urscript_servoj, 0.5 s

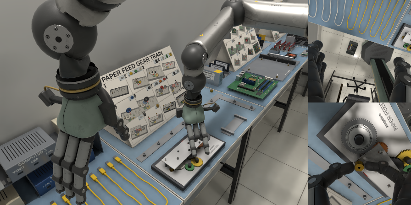R joints 92 22 -107 108 -74 -3 45, 450 -69 856, 0 0 -100, -66 75 0, 16, tips 0 -18 129, 23 97 133, 0 16 130, -23 99 133. L joints -18 145 18 113 -56 42 -125, 474 341 1120, 0 0 -100, 0 -100 0, 126, tips 0 76 145, 23 -74 147, 0 -74 147, -23 -74 147. Torso joints 727. Base. Camera 233 533 1426, 44 -71 -55, -87 -49 -5
servoj([1.6108, 0.3801, -1.8636, 1.8925, -1.2956, -0.0543, 0.7805]) # right
rq_move(222) # right
set_thumb([0.000, -0.018, 0.129]) # right
set_index([0.023, 0.097, 0.133]) # right
set_middle([0.000, 0.016, 0.130]) # right
set_ring([-0.023, 0.099, 0.133]) # right
servoj([-0.3166, 2.5310, 0.3212, 1.9726, -0.9721, 0.7314, -2.1799]) # left
rq_move(0) # left
set_thumb([0.000, 0.076, 0.145]) # left
set_index([0.023, -0.074, 0.147]) # left
set_middle([0.000, -0.074, 0.147]) # left
set_ring([-0.023, -0.074, 0.147]) # left
set_torso([0.727])
set_base([0.000, 0.000, 0.0000])

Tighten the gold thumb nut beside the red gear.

servoj([1.6407, 0.3806, -1.8723, 1.9050, -1.2897, -0.0305, 0.7912]) # right
rq_move(214) # right
set_thumb([0.000, -0.020, 0.129]) # right
set_index([0.023, 0.102, 0.130]) # right
set_middle([0.000, 0.018, 0.130]) # right
set_ring([-0.023, 0.101, 0.131]) # right
servoj([-0.3160, 2.5317, 0.3212, 1.9719, -0.9723, 0.7326, -2.1802]) # left
set_base([0.000, 0.000, -0.0003])
